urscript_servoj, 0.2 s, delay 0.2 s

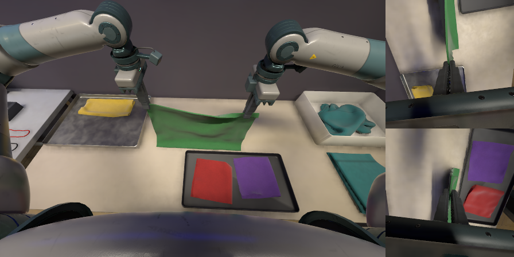R joints 90 45 -81 128 -86 97 -7, 481 -196 253, 3 0 -100, -100 1 -3, 7. L joints 93 44 -80 125 97 -98 -9, 491 188 279, 3 0 -100, -100 1 -3, 3. Torso joints 747. Base. Camera 127 2 660, 56 2 -82, 3 -100 0
servoj([1.5794, 0.7940, -1.4190, 2.2309, -1.5029, 1.6895, -0.1219]) # right
rq_move(241) # right
servoj([1.6193, 0.7658, -1.3930, 2.1859, 1.6855, -1.7169, -0.1504]) # left
rq_move(249) # left
set_torso([0.747])
set_base([0.000, 0.000, 0.0000])

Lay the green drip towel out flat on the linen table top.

servoj([1.5349, 0.7631, -1.4588, 2.0814, -1.5591, 1.6609, -0.2451]) # right
rq_move(239) # right
servoj([1.5628, 0.7276, -1.4232, 2.0174, 1.6212, -1.6988, -0.2876]) # left
rq_move(253) # left
set_torso([0.748])
